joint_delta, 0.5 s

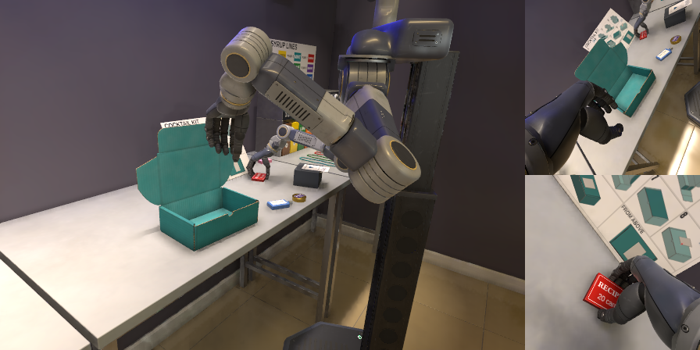R joints 85 8 -60 94 23 -64 -27, 451 -347 895, 1 0 -100, 100 0 1, 53, tips 15 6 124, 21 74 125, 4 74 125, -12 74 122, -28 94 107. L joints 93 66 -55 97 -74 103 128, 349 387 1191, 5 -8 -100, -53 84 -9, 29, tips 15 -25 124, 21 -69 126, 4 -69 125, -12 -70 121, -27 -72 109. Torso joints 720. Base. Camera 146 1057 1368, 19 -93 -31, -98 -21 4

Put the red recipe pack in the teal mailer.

R515526471548505461540485t499519499i500490498m500496499r500498499l500500500 L500500500500500500500501t500500500i500500500m500500500l500499500
